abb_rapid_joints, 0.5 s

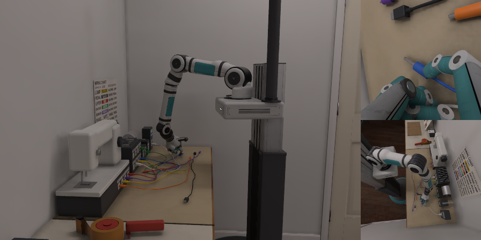R joints 32 71 97 107 -44 -162, 365 -386 26, -39 -55 -74, 83 15 -54, 31, tips 0 26 111, 18 -6 138, -16 -18 78, -12 16 138, -27 -8 147. Torso joints 814. Base. Camera 384 1657 561, -1 -99 -15, -100 1 0
MoveAbsJ [31.9,70.9,96.5,106.8,-44.2,-162.2], vmax, fine, tool0;
g_MoveTo 30.9;
Set_thumb [0.0,26.1,110.8];
Set_index [17.9,-5.9,137.6];
Set_middle [-16.4,-17.9,78.4];
Set_ring [-11.6,16.1,138.4];
Set_little [-27.0,-8.4,147.0];
Set_torso [813.8];
Set_base [0.0,0.0,0.0];

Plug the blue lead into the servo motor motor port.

MoveAbsJ [31.6,73.9,95.0,105.0,-43.7,-160.0], vmax, fine, tool0;
g_MoveTo 21.6;
Set_thumb [0.0,28.3,106.7];
Set_index [2.7,-0.5,126.8];
Set_middle [-13.4,-18.1,88.6];
Set_ring [-2.5,3.9,127.5];
Set_little [-26.9,-8.4,147.0];
Set_base [0.2,-0.1,0.0];
